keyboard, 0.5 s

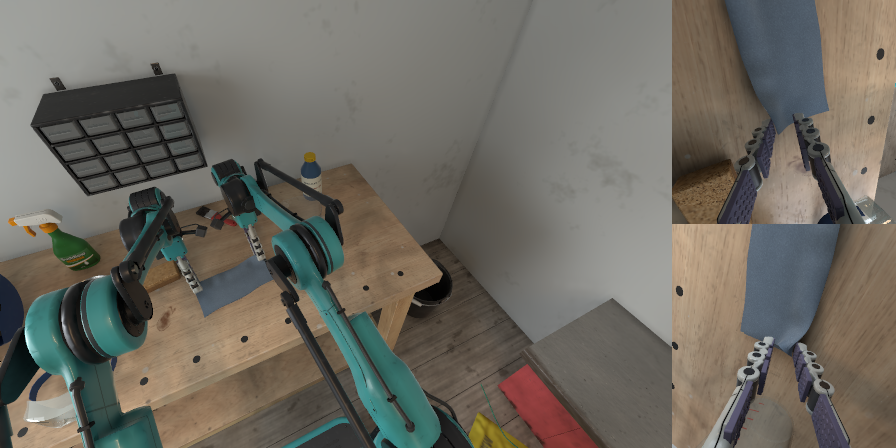R -237 742 566, 19 94 -28, -54 34 77, 26. L -396 742 455, 19 94 -28, 53 -34 -77, 26. Camera 785, 0 74 68, 100 0 0

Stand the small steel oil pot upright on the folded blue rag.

R> a16 r31 w39 e18 j8 z28 L> a55 r54 s18 i4 j3 z6
